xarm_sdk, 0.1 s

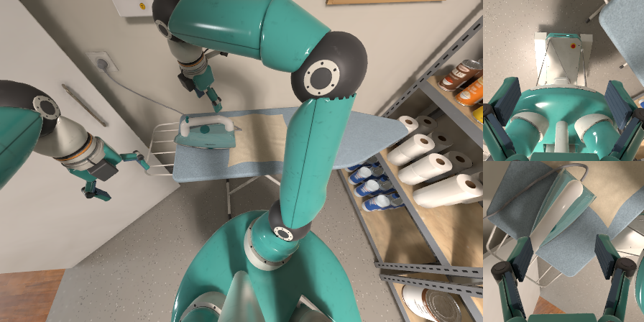R 456 -314 1128, 8 -22 -97, -99 8 -10, 74. L 433 8 1094, 0 0 -100, 0 -100 0, 96. Camera 103 -52 1477, 32 -39 -86, -77 -64 0
right.set_servo_cartesian([455.7, -314.3, 1127.8, -174.3, -12.3, -96.1])
right.set_gripper_position(655)
left.set_servo_cartesian([432.7, 8.2, 1094.4, 180.0, 0.0, 0.0])
left.set_gripper_position(850)

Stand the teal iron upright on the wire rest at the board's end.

right.set_servo_cartesian([469.3, -304.8, 1120.6, -172.1, -12.7, -111.1])
